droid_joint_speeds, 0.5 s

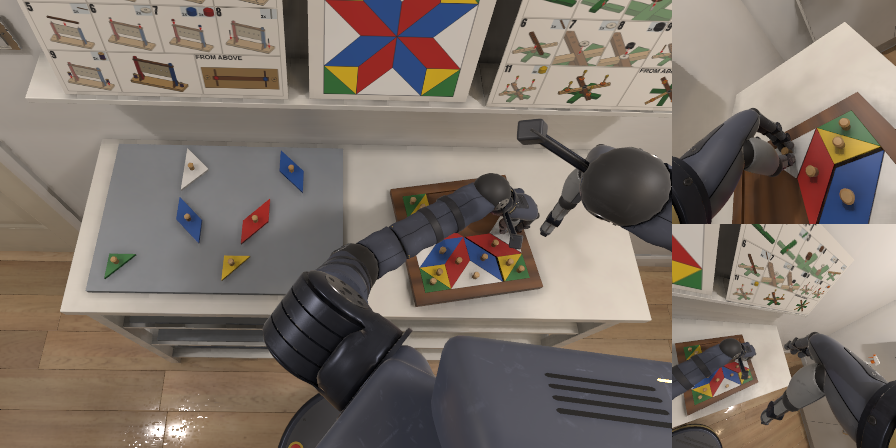R joints 116 6 -84 104 -99 98 -83, 433 86 465, 0 0 -100, 100 0 0, 96, tips 15 -12 123, 21 106 124, 4 106 125, -13 107 122, -28 104 102. L joints 27 13 -26 77 32 -61 -16, 602 113 37, 0 0 -100, -82 57 0, 5, tips 15 -35 125, 23 -54 125, 6 -57 126, -10 -41 62, -21 -39 56. Torso joints 833. Base. Camera -24 141 1057, 33 25 -91, 65 -76 3

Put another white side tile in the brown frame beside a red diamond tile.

[0.00, 0.00, 0.00, 0.00, 0.00, 0.00, 0.00, 0.00, 0.000, 0.000, 0.000, 0.000, 0.000, 0.000, 0.000, 0.000, 0.000, 0.000, 0.000, 0.000, 0.000, 0.000, 0.000, -0.01, 0.01, 0.00, 0.01, 0.00, 0.00, 0.00, 0.84, 0.001, 0.022, 0.004, 0.001, -0.014, 0.001, 0.000, -0.019, 0.003, 0.000, 0.000, 0.000, 0.000, 0.000, 0.000, 0.000, 0.000, 0.000, 0.000]
